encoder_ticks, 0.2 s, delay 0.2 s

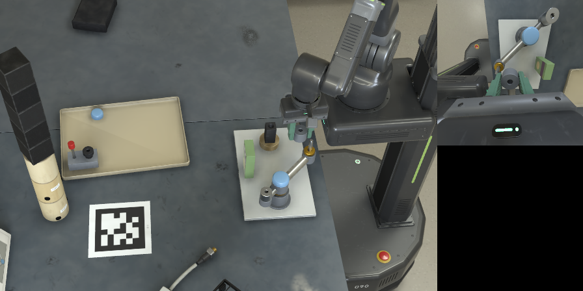R joints -55 18 121 0 41 -39, 276 199 949, 0 0 -100, 100 7 0, 35. Torso joints 472. Base. Camera 616 1306 2353, -7 -61 -79, -99 10 1
1420,2253,3422,2052,2514,1604,35,472,0,0,2048

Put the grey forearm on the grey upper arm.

1375,2241,3464,2051,2484,1649,25,472,0,0,2048
